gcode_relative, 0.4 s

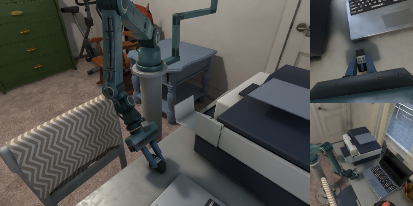R 371 -322 34, 64 2 -76, 4 -100 0, 23. Camera 682 -617 566, -60 56 -57, 70 71 -3

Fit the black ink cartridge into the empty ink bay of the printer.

G91 G1 X1.8 Y2.9 Z28.7 A0.0 B0.0 C0.0 S0.0
